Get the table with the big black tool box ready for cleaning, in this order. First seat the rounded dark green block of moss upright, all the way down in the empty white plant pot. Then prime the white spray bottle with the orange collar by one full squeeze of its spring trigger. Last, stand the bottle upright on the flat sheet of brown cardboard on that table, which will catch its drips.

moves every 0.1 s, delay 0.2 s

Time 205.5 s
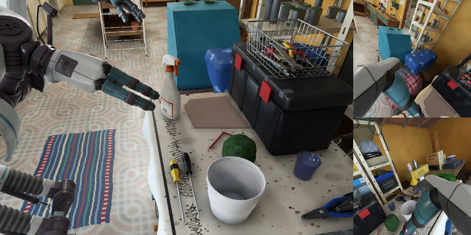C536 R475571375567563540561484422119t521486652i530630654m506630655e375564273 L455571528567565464467482407119t521513652i530370654m506370654e312545581

hold
Ri499500500m500498500
Ri497500500m500476498
R500500500i494500500m501446482
Ri493500499m502433454
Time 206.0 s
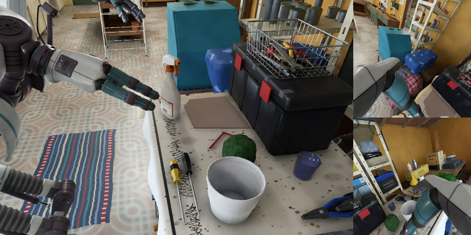C536 R475571375567563540561484422119t521486652i529630654m506629654e375564273 L455571528567565464467482407119t521513652i530370654m506370654e312545581

Rm502452448
Rm502479463
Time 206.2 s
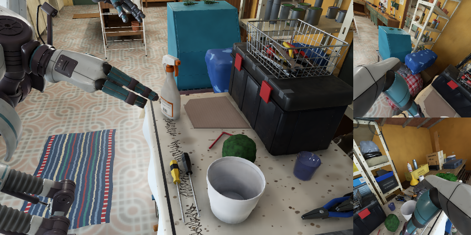C536 R475571375567563540561484422102t521486652i525629653m506589645e375564273 L456571528567565464467482407119t521513652i530370654m506370654e312545581

hold
Rm500498492
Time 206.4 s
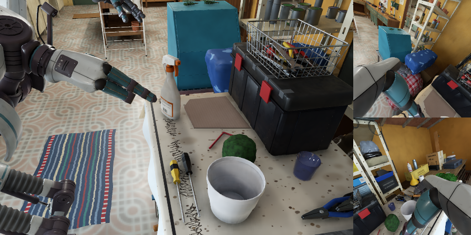C536 R475571375567563540561484422084t521486652i522626654m508557606e375564273 L456571528567565464467482407119t521513652i530370654m506370654e312544581

Ri499499500m500500494
R505503502499498501500t500503501i499497500
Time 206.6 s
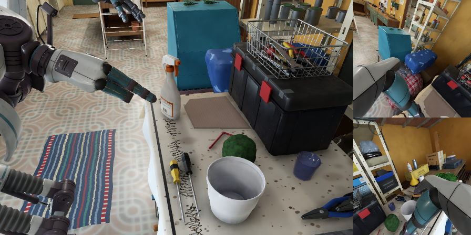C536 R475571375567563540561484422083t521486652i522625654m508554598e375564273 L456571528567565464467482407119t521513652i530370654m506370654e312544581

R514507505496494501500t500504501
R524511508493490502500t500504501
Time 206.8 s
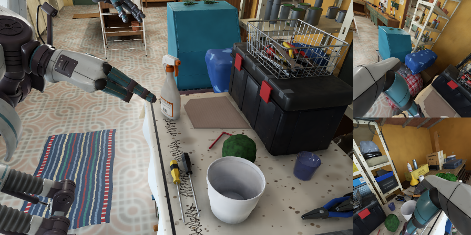C536 R475571375567563540561484422082t521486652i522623655m508554594e375564273 L456571528567565464467482407119t521513652i530370654m506370654e312544581

R533515511491487503500t500504501
R534517512490486503500t500503501i500504499
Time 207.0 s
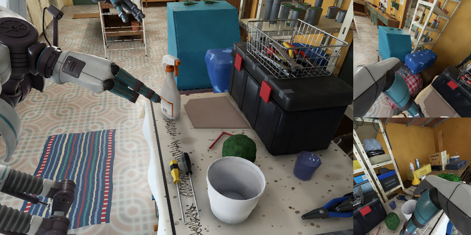C536 R479573377564565541566482427076t522489653i521618656m508555593e376564273 L455571528567565464467482407119t521513652i530370654m506370654e312544581

R530515511491487503500t500507502i500499500m500500498
R527513510492487502500t500501500i500505499m500499500
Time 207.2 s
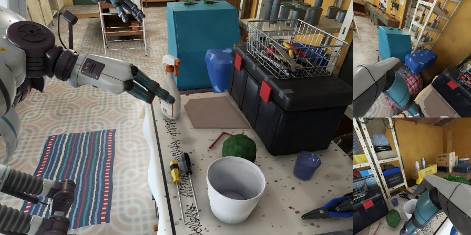C536 R486577379557570542573479435074t522491653i521617656m508555593e379563274 L456571528567565464467482407119t521513652i530370654m506370654e312544581

R528513510492487502500t500505501i500501500m500500499
R530515510492487502500t500510502i500495501m500500496
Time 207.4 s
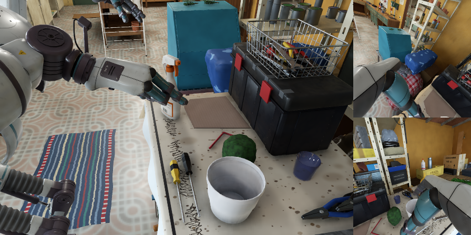C536 R492580382552575542579477443070t522495654i521615657m508555592e382561275 L456571528567565464467482407119t521513652i530370654m506370654e312544580

R531515511492487503500t500516502i501486502m500500496
R530515512492487503500t500512502i501489502m500500496
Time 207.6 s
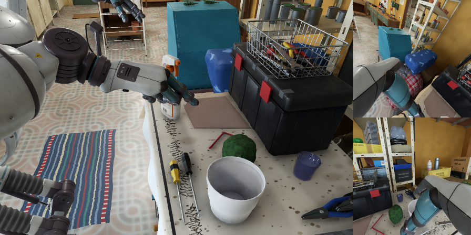C536 R498583384546578542585475453069t522496654i521618656m508554592e385559277 L455571528567565464467482407119t521513652i530370654m506370654e312544581

R528513511492488502500t500506500m500500496
R527513511493488502500m500500496
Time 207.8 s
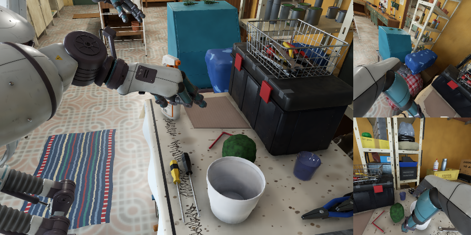C536 R503586386541581541588475460058t522504656i522611658m508554589e389556280 L456571528567565464467482407119t521513652i530370654m506370654e312544580

R530513512492487502500t500499500i500500499m500500496
R532514512492487502500t499484497i499516496m500500508
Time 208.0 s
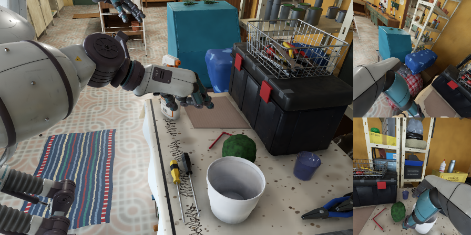C536 R510590389535585539593475473050t522510657i522606658m508554586e393553283 L456571528567565464467482407119t521513652i530370654m506370654e312544580

R531514512492488502500t499488498i499514497m500500508
R529514512493489502500t500496499i499509499m500500504
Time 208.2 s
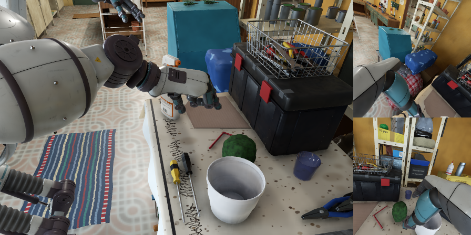C536 R516593391529588537595475483050t522509656i522604658m508554584e397549287 L455571528567565464467482407119t521513652i530370654m506370654e312544580

R528513512493489502500t501507501i500498500m500500496
R529513512492488502500t501507501i500498500m500500496
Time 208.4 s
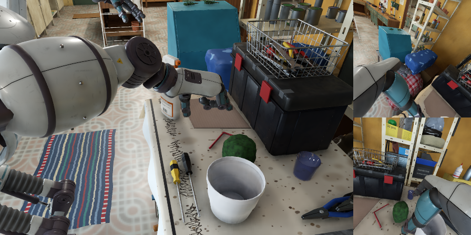C536 R521595393525590534597477491063t521499655i522613657m508554591e403546291 L456571528567565464468482407119t521513652i530370654m506370654e312544580

R531514513491487502500t500503500i500499500m500500496
R531516513491487503500t500489498i500511498m500500505
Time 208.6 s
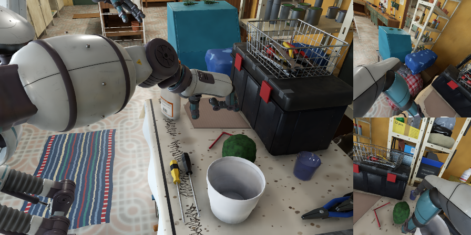C536 R528599396520593530598479502059t521503655i522612657m508554588e408544296 L455571528567565464467482407119t521513652i530370654m506370654e312544580

R529515512492488503500m500500506
R526515510492488502500
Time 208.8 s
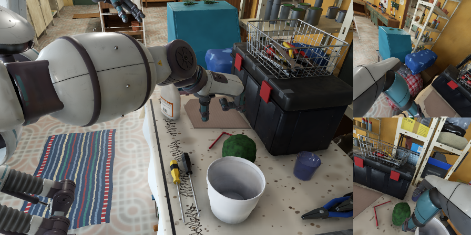C536 R534602399515596525597481514058t522505655i522612657m508554586e415543301 L455571528567565464467482407119t521513652i530370654m506370654e312544580

R525516510492487502500i500502499
R524518510490486503500
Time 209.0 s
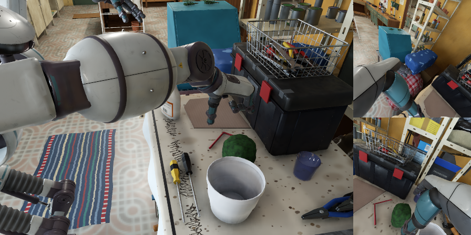C536 R540606401510597520596485523072t521495654i522621655m508554592e422544306 L456572528567565464468482407119t521513652i530370654m506370654e312544580

R522521510489485503500
R517520509490485503500
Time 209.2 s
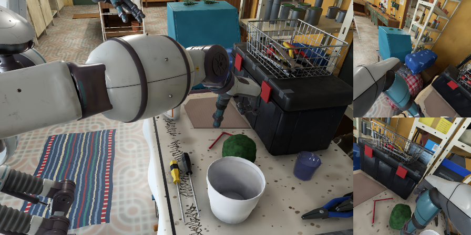C536 R545609403506599514593489534073t522494653i522620656m508554593e429546310 L455571528567565464467482407119t521513652i530370654m506370654e312544580

R511516506492488503500
R506508503495493501500
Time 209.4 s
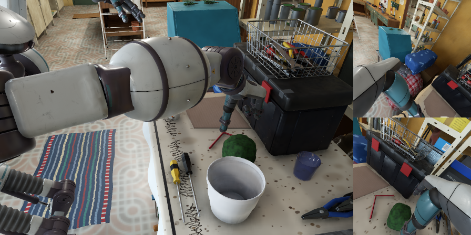C536 R550614405502600506589495545071t522494653i522617656m508554593e436549314 L456571528567565464467482407119t521513652i530370654m506370654e312544580

hold
R499500500
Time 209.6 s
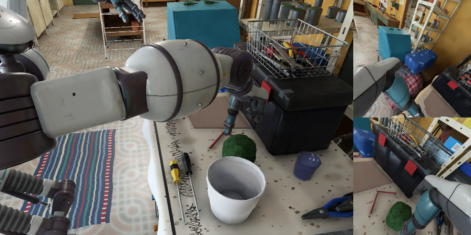C536 R552617405500600501585500552071t522494653i522617656m508554593e441551318 L456572528567565464467482407119t521513652i530370654m506370654e312544580

hold
hold
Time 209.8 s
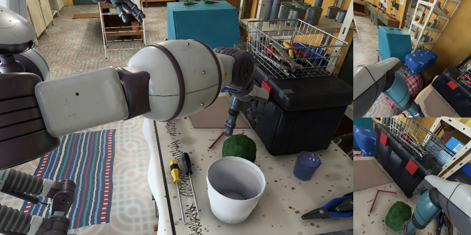C536 R552617406500600500585500553071t522494653i522617656m508554593e442552319 L456571528567565464467482407119t521513652i530370654m506370654e312544581

hold
R500508500t500501500 L500500500
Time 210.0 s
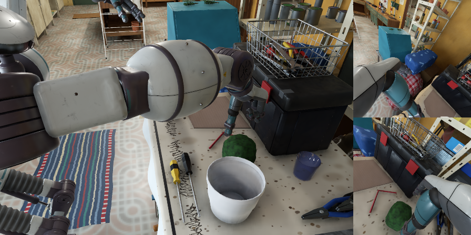C536 R552617406500600500585500553071t522494653i522617656m508554593e442552319 L455571528567565464467482407119t521513652i530370654m506370654e312544581

R500517500500499501500i500503499
R500529501t500507501i499500500m500500499
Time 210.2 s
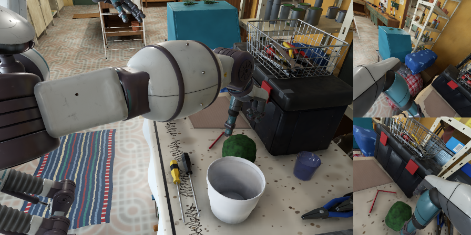C536 R552618406500600500585500553071t522494653i522617656m508554593e442552319 L456571528567565464467482407119t521513652i530370654m506370654e312545581

R501536501t500501500i500506498m500500501
R500536501t500501500i500504498m500500501
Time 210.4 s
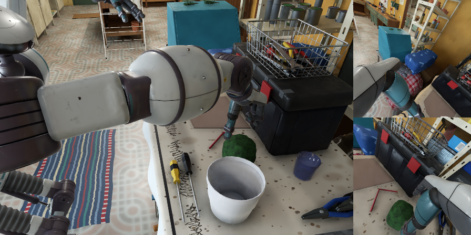C536 R552622406500600500584500554070t522495654i522616657m508554593e443553318 L455571528567565464467482407119t521513652i530370654m506370654e312545581

R499529500t500505501i500499500m500500499
R499521500t500499499i500506498m500500499
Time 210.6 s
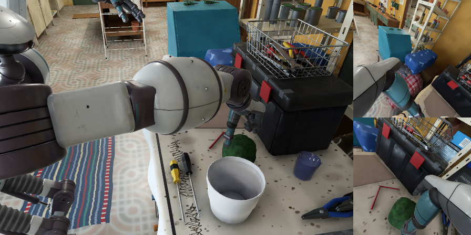C536 R552631406499600500584501554068t522497654i522617656m508554593e444555319 L456571528567565464467482407119t521513652i530370654m506370654e312545581

R500514500t500499500i500505498
R500508500t500504500i500502499m500500499
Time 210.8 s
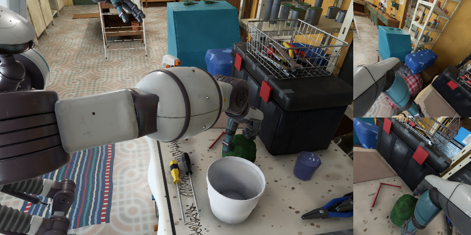C536 R552636406499600500584501554064t522499654i522613657m508554593e445557318 L456571528567565464467482407119t521513652i530370654m506370654e312545581

Rt500499500i500508498m500500501
Ri500506497
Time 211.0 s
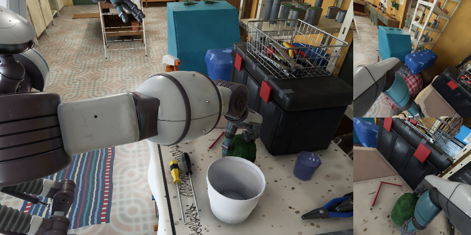C536 R552639406499600500584501554067t522497654i522615657m508554592e446558318 L455571528567565464467482407119t521513652i530370654m506370654e312545581

Rt500503500i500503499m500500499
Rt500510501i500493501m500499496
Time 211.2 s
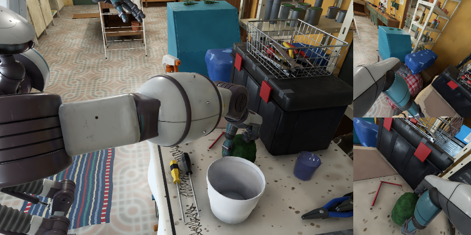C536 R552639406499600500584501554065t522499654i522615657m508554592e446558318 L456571528567565464467482407119t521513652i530370654m506370654e312545581

Rt500517501i500486502
Rt499497499i499502498m500500502
